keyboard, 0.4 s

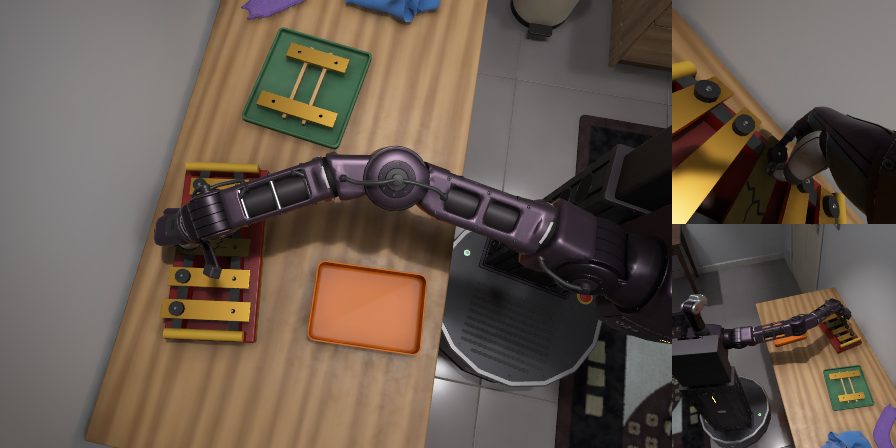R -281 807 170, 0 100 2, -100 0 4, 17, tips 14 19 104, 12 59 106, 6 38 57, -8 34 51, -18 34 46. Base. Camera 892, -1 97 25, 100 1 0

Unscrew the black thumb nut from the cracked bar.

> d3 f1 w2 k17 e39 j9 x1 middle -1 -2 5 little 1 -2 2
